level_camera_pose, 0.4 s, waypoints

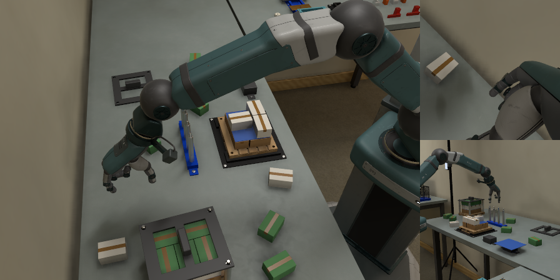R -177 653 489, 11 99 6, -97 12 -22, 49, tips 15 3 124, 15 91 125, 7 43 74. Base. Camera 769, 0 72 69, 100 1 0
R456663372511599506403512478049t500500500i500500500m500500500 B500500500

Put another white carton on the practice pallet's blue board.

R445676345510600498403509477049
